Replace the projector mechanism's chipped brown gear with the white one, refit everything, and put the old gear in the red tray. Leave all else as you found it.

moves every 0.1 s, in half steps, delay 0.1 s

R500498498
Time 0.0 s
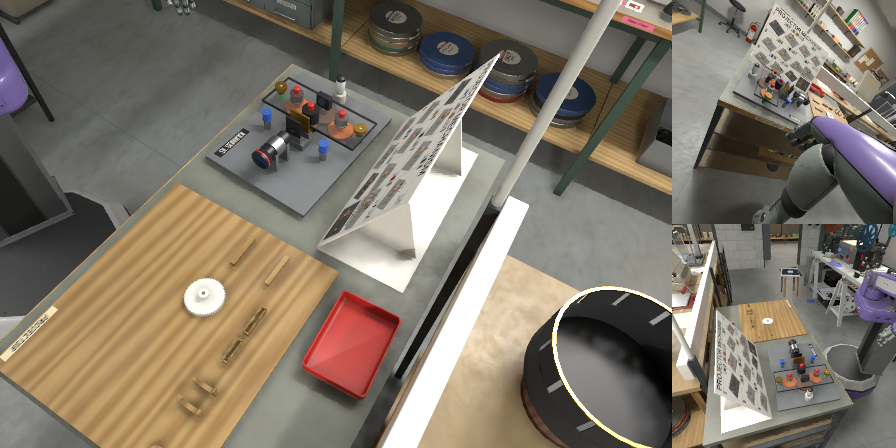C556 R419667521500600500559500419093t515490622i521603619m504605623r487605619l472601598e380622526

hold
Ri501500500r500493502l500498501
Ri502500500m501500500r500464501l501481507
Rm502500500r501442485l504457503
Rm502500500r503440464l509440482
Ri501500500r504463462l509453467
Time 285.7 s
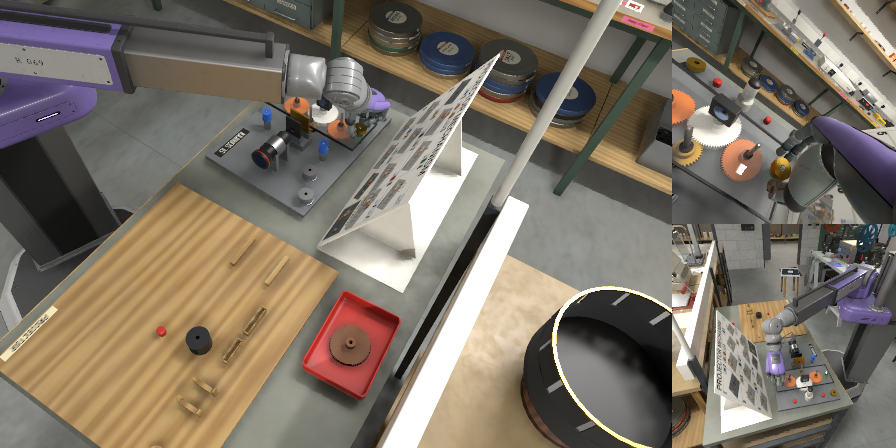C556 R526694449500600499552501586031t515525622i523571623m506570623r491531579l482532570e489642425

R500498498502506500500i500496500
R498496500500562500500t501507498i500499500m500496499r500500498l500500499
R496498500500598500500t501515495i499495499m499492497r500499496l501499497
R498498500500616500500t502518493i499493498m499489495l502499496
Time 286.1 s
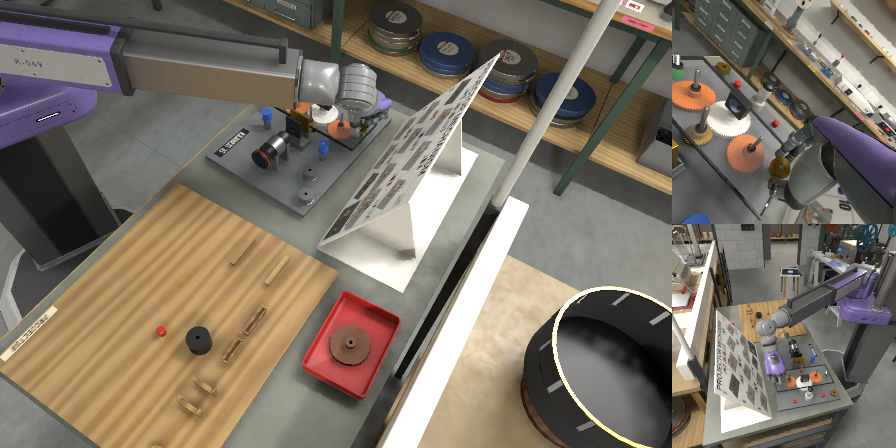C556 R526694449500600500547500588025t515528622i524567623m507567623r491531578l482532570e491642424

R498498500500622498500t502515495i499495499m499490496r500499496l502499496
R498496500500624498500i499493499m500488496r500499496l502500496
R498496500498624498500t501517495i499492499m500487496r500499496l501499496
R500496500498624498500i499491498r500499496l501499496
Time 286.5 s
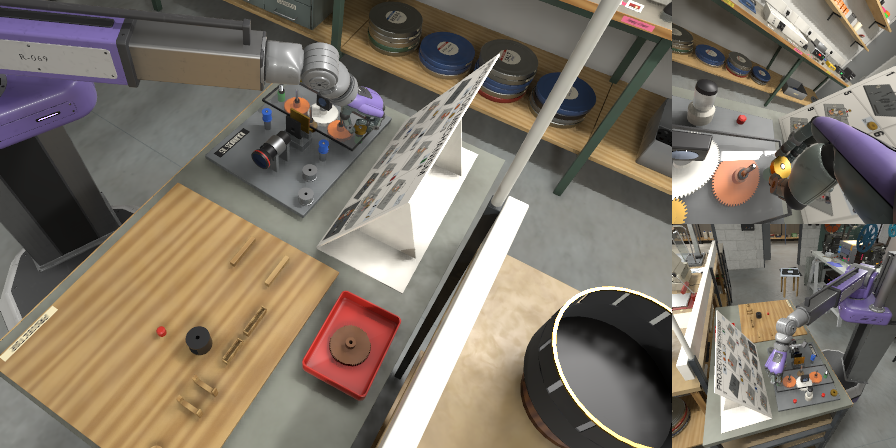C556 R526694449499600501598501519021t516530621i523566623m506567623r492530573l483531564e474642441

R500496500498626498500t501513495i499493498m499489496r500499496l501499496
R500498500498624498500t500509497i500496499m499491497r500499496
R500498498496626500500t500506498i500498499m500493498r500499496l500500498
R500496498496624500500t499504499i500499500m500494498r500499496l500501499
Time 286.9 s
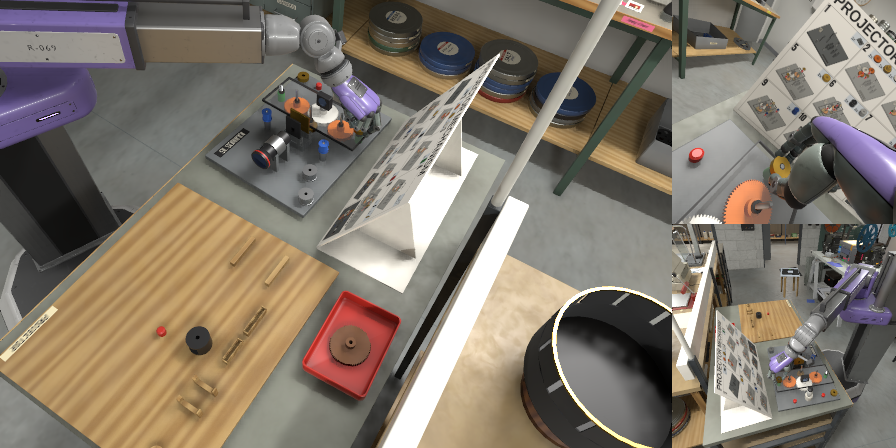C556 R526694450499600502586501448021t516530621i524566623m506567623r492529569l484530560e475642456

R500498498496624500500r500500497
R498498498496614500500t500503499m500497499r500500499
R498496496498596502500t500501500i500499500m499500500r500500502l500499501
R498496498498568502500t500501500i500501500m500501500
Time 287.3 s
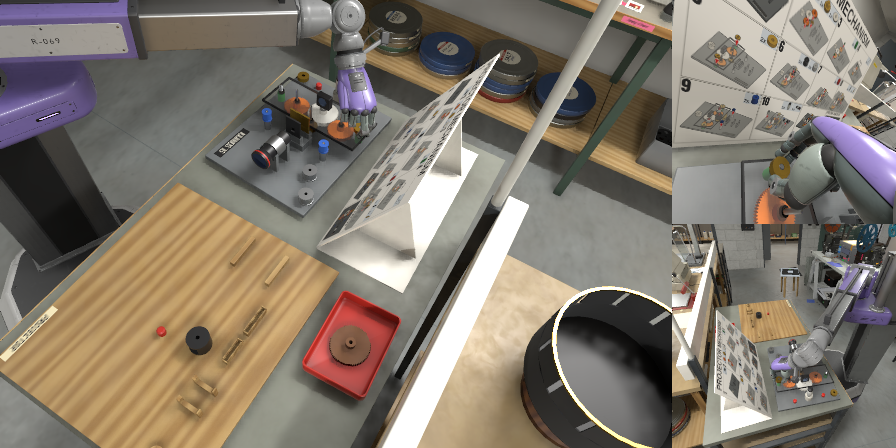C556 R526694449501600501522500402023t515529622i524566623m506567623r492528567l483531558e491643469

R498496498500534502500t500500499m500501500r500500501
Rt501500499i500502500m500502500
Rm500502500
Rt501496500i500505500m500505500
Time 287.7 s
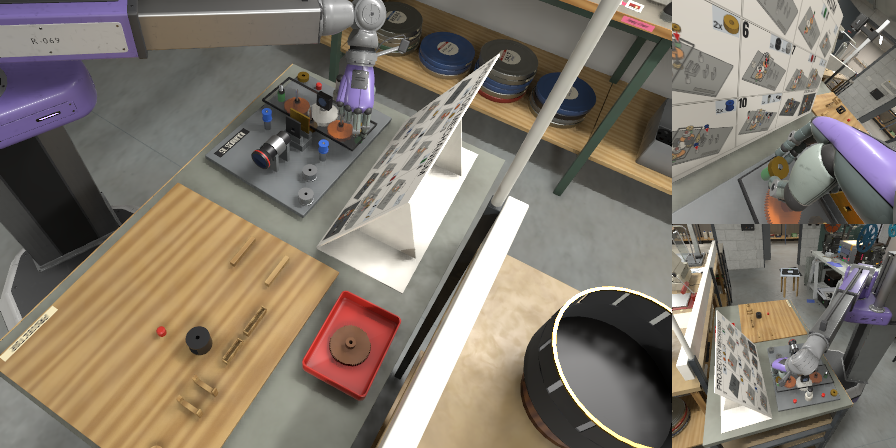C556 R526694449501600500491500400026t515527622i524568623m506568623r492528569l483529559e500642471

Rt500492500i500507500m500507500r500501503l500500504
Rt500494500l500501507
Ri500502500m500502499r500501503
R500500498r499501503
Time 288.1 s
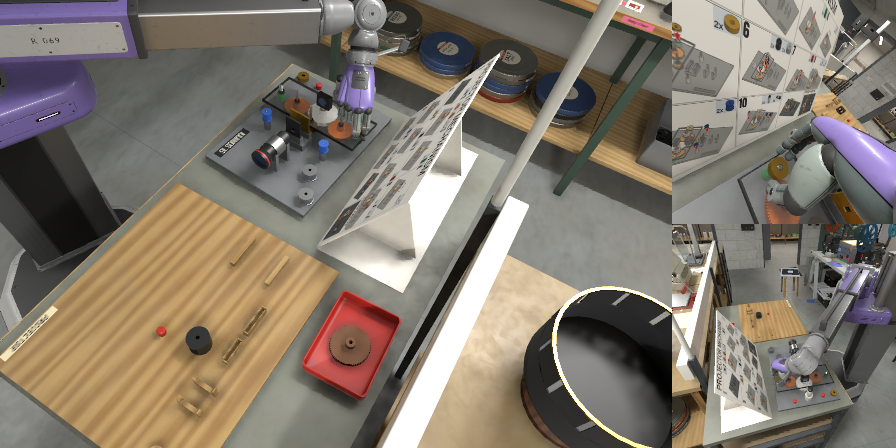C556 R526694449500600500491500400039t515521622i524575623m506575623r492529571l483530563e500642471

Rr499501503l499502505
Rr499501503
Rr500501503l500502504
hold
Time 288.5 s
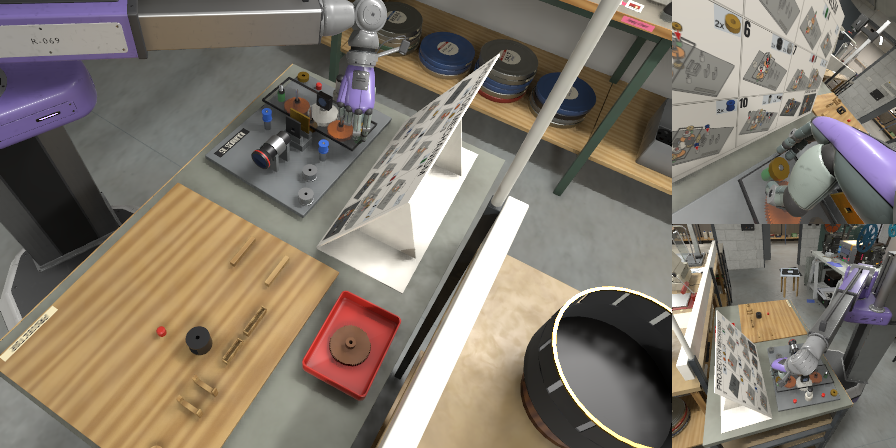C556 R526694449500600500491500400040t515520621i524575623m506575623r491530576l482531568e500643471

R498498498500496500500
R498498500500474500500
R498498500500444500500l500500501
R496496500500412500500
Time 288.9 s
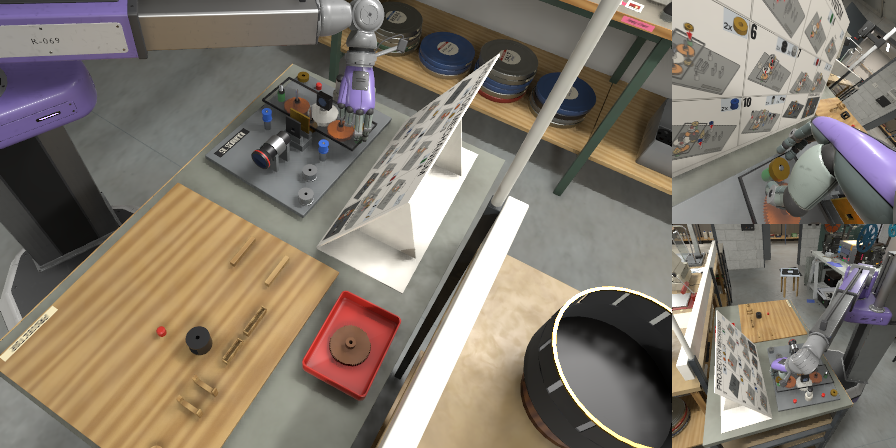C556 R526694449500600500502500400040t515520621i524575623m506575623r492531578l482532570e499643471

R498496498500390500500
R498498498500380498500
R498498500502376498500
R496498500502376498500
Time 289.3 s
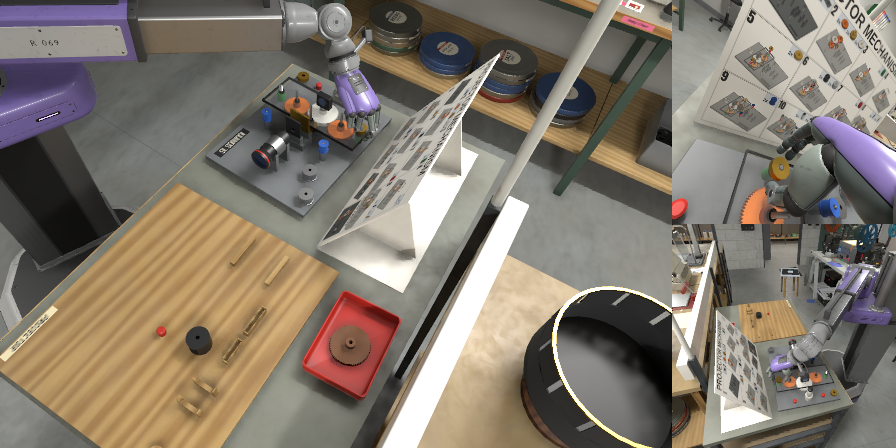C556 R526694449499600500568501427040t515520621i524574623m506575623r492531578l482532570e482642464

R498496498502376498500
R496498496502374498500t498498501
R498496496502374498500
R500496496504376498500
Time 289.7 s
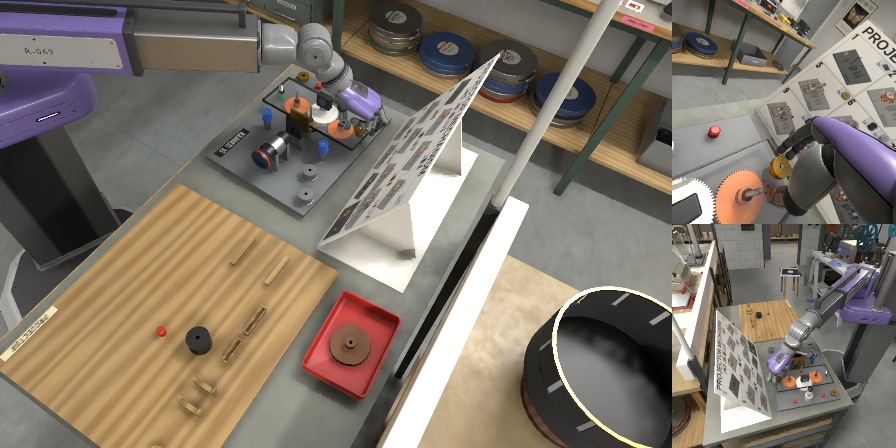C556 R526694449498600499600502500040t515520622i524574623m506575623r492531578l482532570e474642446

R500496498504376498500t500502500i500498500m500499500
R500496498504376500500t500505500i500495500m500496500
R500498500504378500500t500506500
R500498498504394500500t500505500i500495500m500496500
